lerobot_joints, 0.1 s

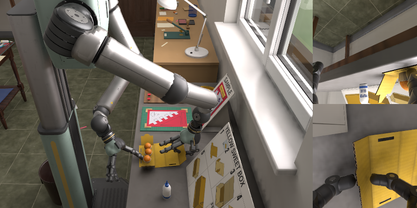R joints 58 4 -105 48 -69 -1 -46, 428 -66 26, -31 -1 -95, -95 -2 31, 19, tips 0 -22 129, 23 100 131, 0 15 131, -23 100 131. L joints 28 0 -143 80 52 -59 -39, 188 -122 5, 53 -42 -74, 71 69 12, 126, tips 0 76 144, 23 -103 129, 0 -74 147, -23 -103 129. Torso joints 880. Base. Camera 294 -985 963, 2 81 -58, 100 -3 -1
{"right_j1.pos": 57.7, "right_j2.pos": 4.0, "right_j3.pos": -104.8, "right_j4.pos": 47.8, "right_j5.pos": -69.1, "right_j6.pos": -0.7, "right_j7.pos": -45.7, "right_grip.pos": 15, "right_thumb_x.pos": 0.0, "right_thumb_y.pos": -22.2, "right_thumb_z.pos": 129.5, "right_index_x.pos": 23.0, "right_index_y.pos": 100.4, "right_index_z.pos": 131.2, "right_middle_x.pos": 0.0, "right_middle_y.pos": 14.9, "right_middle_z.pos": 130.8, "right_ring_x.pos": -23.0, "right_ring_y.pos": 100.4, "right_ring_z.pos": 131.2, "left_j1.pos": 28.5, "left_j2.pos": 0.0, "left_j3.pos": -143.0, "left_j4.pos": 80.0, "left_j5.pos": 51.6, "left_j6.pos": -59.2, "left_j7.pos": -38.6, "left_grip.pos": 100, "left_thumb_x.pos": 0.0, "left_thumb_y.pos": 76.4, "left_thumb_z.pos": 144.4, "left_index_x.pos": 23.0, "left_index_y.pos": -102.6, "left_index_z.pos": 128.9, "left_middle_x.pos": 0.0, "left_middle_y.pos": -74.0, "left_middle_z.pos": 146.9, "left_ring_x.pos": -23.0, "left_ring_y.pos": -102.6, "left_ring_z.pos": 129.1, "t1.pos": 880.4, "forward.pos": 0.0, "left.pos": 0.0, "turn_left.pos": 0.0}

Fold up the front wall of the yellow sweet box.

{"right_j1.pos": 57.7, "right_j2.pos": 3.9, "right_j3.pos": -104.8, "right_j4.pos": 47.7, "right_j5.pos": -69.1, "right_j6.pos": -0.6, "right_j7.pos": -45.7, "right_grip.pos": 8, "right_thumb_x.pos": 0.0, "right_thumb_y.pos": -17.2, "right_thumb_z.pos": 129.5, "right_index_x.pos": 23.0, "right_index_y.pos": 103.2, "right_index_z.pos": 128.6, "right_middle_x.pos": 0.0, "right_middle_y.pos": 9.9, "right_middle_z.pos": 130.8, "right_ring_x.pos": -23.0, "right_ring_y.pos": 103.2, "right_ring_z.pos": 128.6, "left_j1.pos": 28.7, "left_j2.pos": 1.8, "left_j3.pos": -141.2, "left_j4.pos": 80.6, "left_j5.pos": 48.2, "left_j6.pos": -56.1, "left_j7.pos": -36.0, "left_grip.pos": 93, "left_thumb_x.pos": 0.0, "left_thumb_y.pos": 66.4, "left_thumb_z.pos": 148.4, "left_index_x.pos": 23.0, "left_index_y.pos": -103.4, "left_index_z.pos": 129.2, "left_middle_x.pos": 0.0, "left_middle_y.pos": -73.9, "left_middle_z.pos": 147.0, "left_ring_x.pos": -23.0, "left_ring_y.pos": -102.9, "left_ring_z.pos": 128.9, "t1.pos": 879.8, "forward.pos": -0.2, "left.pos": 0.1, "turn_left.pos": 0.0}
